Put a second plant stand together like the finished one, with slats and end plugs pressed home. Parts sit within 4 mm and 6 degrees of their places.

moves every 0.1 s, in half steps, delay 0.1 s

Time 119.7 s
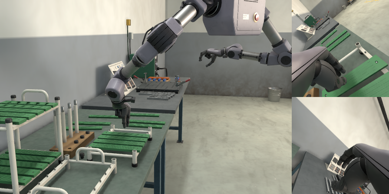C513 R598553757451578539433437540043t515518624i523576625m505576625r489540566l473538559e699538676 L475612601500600500479500402029t515475624i522433628m505431627r489459562l473462556e515508544

Li501491498m500493499
Lt500502500
hold
Lt500499500 B504500496
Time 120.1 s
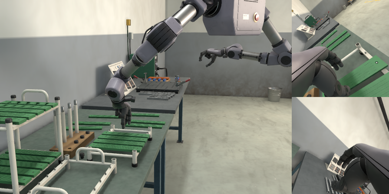C513 R598553757451578539433437540043t515518624i523576625m505576625r489540566l473538559e699538676 L475612601500600500479500402052t515487624i523420626m505420626r489460566l473462559e515508545

Li500501500m500501500 B515501484
B530503466
B544503450
B553503440
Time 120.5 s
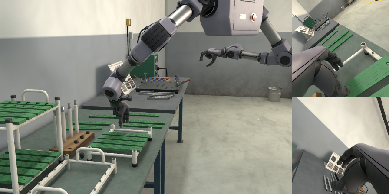C513 R600553763453578542436437544043t515518624i523576625m505576625r489540566l473538559e694538676 L467613616500600500473500404051t515486624i523420626m505420626r489460566l473462559e499508561

B558503434
B558504435
B553503441
B543503452
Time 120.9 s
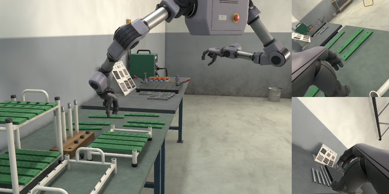C513 R607553781462578550445437555043t515518624i523576625m505576625r489540566l473538559e684538678 L449612661500600500455500411051t515486624i523420626m505421626r489460566l473462559e471508601

B528502467
B512501485
hold
hold
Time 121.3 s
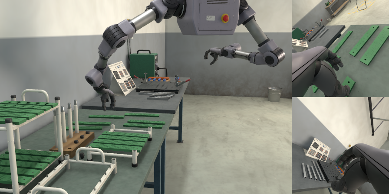C513 R612553788466578553450437560043t515518624i523576625m505576625r489540566l473538559e681538678 L445612682500600500448500415051t515486624i523420626m505421626r489460566l473462559e464508615

hold
hold
hold
hold
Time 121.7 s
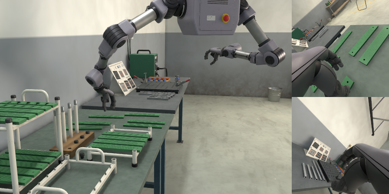C513 R612553787466578553450437560043t515518624i523576625m505576625r489540566l473538559e681538678 L445612681500600500448500414051t515486624i523420626m505421626r489460566l473462559e464508614

L494510530500492500500
L486520561500484500500
L483528589500476500500
L478532600502472501500
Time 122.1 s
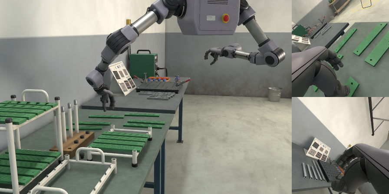C513 R612553788466578553450437560043t515518624i523576625m505576625r489540566l473538559e681538678 L443616691501600500457500410051t515486624i523420626m505421626r489460566l473462559e470521619

L476534606502470501500
L478534606499470502500
L478534606499470502500
L478534604501472503500
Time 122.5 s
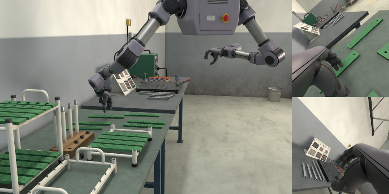C513 R612553788467578553450437560043t515518624i523576625m505576625r489540566l473538559e681538678 L438623714501600500478501403051t515486624i523420626m505421626r489460566l473462559e479538638

L481530591501476503500
L485522571501480503500
L491514541499488502500
hold
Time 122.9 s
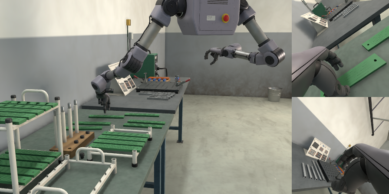C513 R612553788466578553450437560043t515518624i523576625m505576625r489540566l473538559e681538678 L435628729501600501491501400051t515486624i523420626m505421626r489460566l473462559e482544655

hold
hold
hold
hold
L499500497
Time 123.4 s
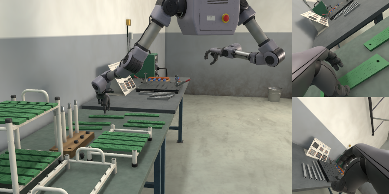C513 R612553788466578553450437560043t515518624i523576625m505576625r489540566l473538559e681538678 L435628729500600501491501400051t515486624i523420626m505421626r489460566l473462559e483544655

hold
hold
hold
L503516499
L505530497
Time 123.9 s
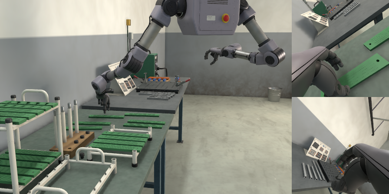C513 R612553788466578553450437560043t515518624i523576625m505576625r489540566l473538559e681538678 L435629729500600501491501400051t515486624i523420626m505421626r489460566l473462559e483544656

L505536497
L503530497
L502526501
L500522500
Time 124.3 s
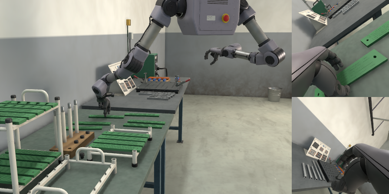C513 R612553788466578553450437560043t515518624i523576625m505576625r489540566l473538559e681538678 L436635728501600501491501400051t515486624i523420626m505421626r489460566l473462559e483544661

L500512500
hold
Lt500496501i500504500m500504500
L501504498t500495501i500505500m500505500
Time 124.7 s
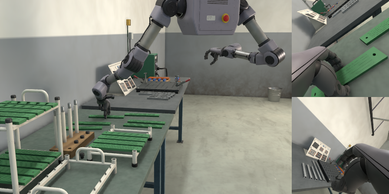C513 R612553788466578553450437560043t515518624i523576625m505576625r489540566l473538559e681538678 L436637728500600501491501400051t515486624i523421626m505421626r489460566l473462559e483544662

Li499506500m500505500
Lt499495500i499506500m500505500
L503506499502500501500t499495500i499506500m500506500
Li499507500m500506500
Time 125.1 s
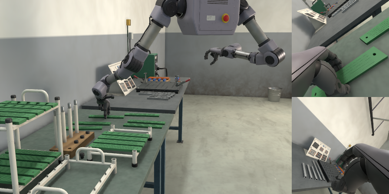C513 R612553788466578553450437560043t515518624i523576625m505576625r489540566l473538559e681538678 L435637728500600500491500400042t516485625i523428626m505428626r489460566l473462559e483544662

Lt499494500i499507500m500506500
Lt499491499i500505499m500503499
Lt501476495i499510497m500508496r500500498l500500498
L503506497t502462488i499516494m500514493r500500497
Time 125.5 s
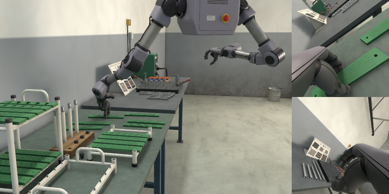C513 R612553788466578553450437560043t515518624i523576625m505576625r489540566l473538559e681538678 L435637728500600500491501400039t516485625i522432626m505431626r489460566l473462559e483544662

L504504499t502464489r500500497l500500497
L504500501t502466490i499517495m500514495r500500497
L502494501t503469492i499516496r500500497l500500498
L500486500t503472493i499515496m500513496r500500497l500500498
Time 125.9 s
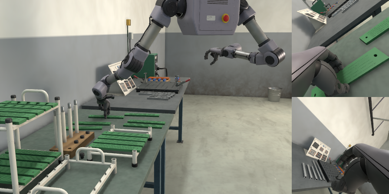C513 R612553788466578553450437560043t515518624i523576625m505576625r489540566l473538559e681538678 L436637728500600501491501400036t515482624i522432625m505431625r489460562l473462556e483544661

L500478500t503476495i499513497m500511497r500500497l500500498
L500474500t502480496i499511497m500509497r500499497l500499498
L500474500t502483497i499509498m500508498l500499498
L500476500t501486498i499508498m500507498r500499498l500499498
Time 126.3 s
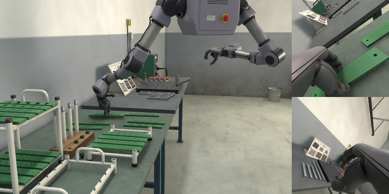C513 R612553788466578553450437560043t515518624i523576625m505576625r489540566l473538559e681538678 L436633728500600501491501400037t515483625i522431626m505431626r488459558l473462553e483544656

L500482500r500499498l500499498
Lt502483497i499509498m500508497r500499499
L500498500t502480496i499510497m500509497r500499499l500499499
Lt502479496
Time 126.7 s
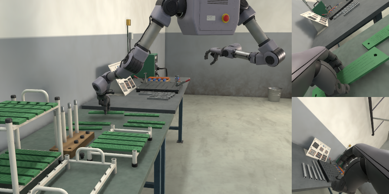C513 R612553788466578553450437560043t515518624i523576625m505576625r489540566l473538559e681538678 L436630728500600501491501400037t516484625i522432626m505431625r488458556l472461551e483544654

Lt502477495i499511497m500510497
L504496493500502500500t502475494i499512497m500511496
L510488482500506500500t502474494i499513497
L518482466500512500500
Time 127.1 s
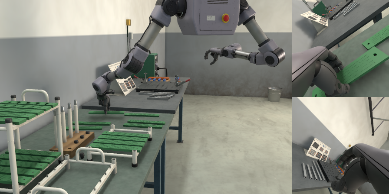C513 R612553788466578553450437560043t515518624i523576625m505576625r489540566l473538559e681538678 L436629727500600501490501400037t516483624i522432626m505431625r488457555l472460551e483544652

L524474453500518500500t502476495
L531466439500524500500
L539458426502530501500t502477496i499512497
L545454416503534499500t502478496m500510497
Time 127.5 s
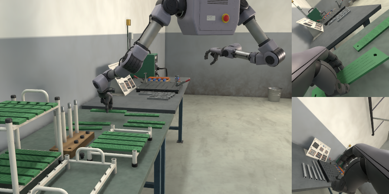C513 R612553788466578553450437560043t515518624i523576625m505576625r489540566l473538559e681538678 L442623716499600501476501403037t516483625i522432626m505431625r488457555l472460551e481539634

L548452411501536498500t502479496i499511497m500509497
L545454420501534498500t502480496
L539460433501528498500t502481496i499510497
L526472454501518498500m500508497
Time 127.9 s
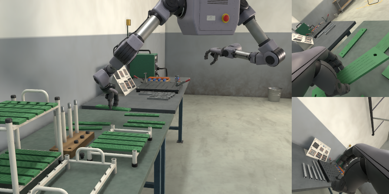C513 R612553788466578553450437560043t515518624i523576625m505576625r489540566l473538559e681538678 L452613699499600502453502412037t516483625i522432626m505431626r488457555l472460551e472521617

L511488478
Lt502478495i499511497m500510496
L500500500499502497500t502475494i499513497m500511496
Lt502473494
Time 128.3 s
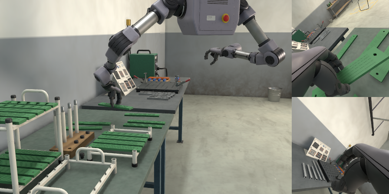C513 R612553788466578553450437560043t515518624i523576625m505576625r489540566l473538559e681538678 L454611695500600502449502414037t516483624i522432626m505432625r488457555l472460551e470518615

L500500500500500500500
Lt502474494 B496500504
L500500500t502476495 B485499516
Li499512497m500510497 B470497532
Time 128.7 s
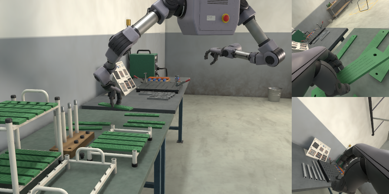C513 R611553787466577553449437559043t515518624i523576625m505576625r489540566l473538559e682538678 L454611693500600502449502414037t516483625i522432626m505432625r488457555l472460551e472518611

Lt502478496 B457494547
Li499511497m500509497 B447493557
Lt501479496 B441492564
B441492565
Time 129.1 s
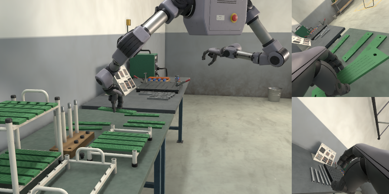C513 R604553774459578548442437551043t515518624i523576625m505576625r489540566l473538559e690538675 L462611658500600502462502408037t516483625i522432626m505432625r488457555l472460551e493518576

Lt501480496 B446492560
B455494550
B467496536
B484498518
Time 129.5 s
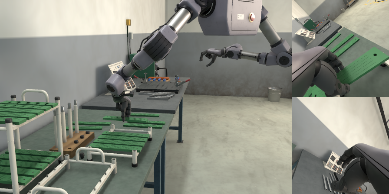C513 R598553756452578540434438541043t515518624i523576625m505576625r489540566l473538559e698538674 L477611619500600502478502403037t516483625i522432626m505432625r488457555l472460551e519517546

hold
hold
hold
hold
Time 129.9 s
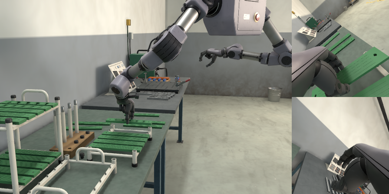C513 R597553755451578539433437540043t515518624i523576625m505576625r489540566l473538559e699538674 L479611616499600502479502402037t516483625i522432626m505432625r488457555l472460551e520518545

hold
L500502500
L497520501
L497540503
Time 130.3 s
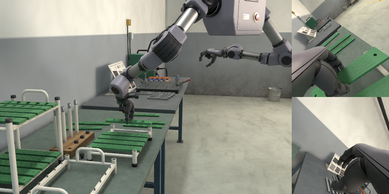C513 R597553755451578539433437540043t515518624i523576625m505576625r489540566l473538559e699538674 L479612615500600502479502402037t516483625i522432626m505432625r488457555l472460551e521520546

L498546506498502499500
L499540504
L497524501
hold
